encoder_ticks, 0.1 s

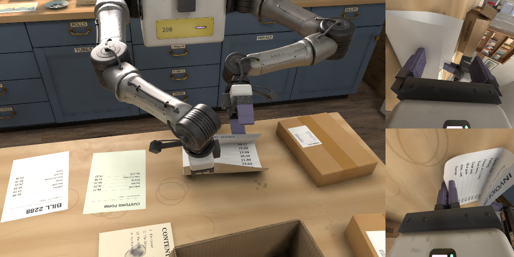R joints 82 7 -82 44 93 -98 -50, 647 -61 916, -26 10 -96, -97 2 26, 2. L joints 85 32 -98 118 22 -77 1, 568 70 964, 84 -10 -53, 53 -6 85, 94. Torso joints 281. Base. Camera 1201 -194 1503, -76 16 -63, 19 98 1
2982,2125,1120,2549,3103,934,1475,2,3013,2413,930,3387,2299,1169,2065,94,281,0,0,2048

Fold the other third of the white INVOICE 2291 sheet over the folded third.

2982,2126,1121,2551,3103,934,1476,0,2993,2404,923,3348,2257,1197,2069,94,281,0,0,2048
